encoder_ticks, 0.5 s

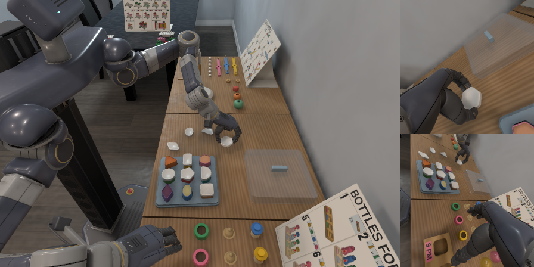R joints 84 80 -62 93 110 -94 -47, 400 -360 212, 0 0 -100, 50 86 0, 96, tips 15 -12 123, 21 106 124, 4 106 125, -13 107 122, -28 104 102. L joints 42 94 -104 108 50 -75 94, 510 173 83, 2 1 -100, -95 -31 -2, 45, tips 15 -15 124, 23 -76 125, 6 -76 125, -10 -43 56, -22 -42 51. Torso joints 475. Camera 564 -514 759, -17 71 -68, 97 22 -2
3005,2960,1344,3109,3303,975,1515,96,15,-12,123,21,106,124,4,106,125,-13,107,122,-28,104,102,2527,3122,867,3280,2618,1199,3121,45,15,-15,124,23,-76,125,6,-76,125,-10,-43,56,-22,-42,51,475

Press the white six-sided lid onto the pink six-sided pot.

3007,2955,1339,3112,3298,978,1512,96,15,-12,123,21,106,124,4,106,125,-13,107,122,-28,104,102,2422,3099,869,3363,2598,1085,3243,31,17,-33,121,23,-67,124,6,-67,123,-10,-43,56,-21,-41,52,480
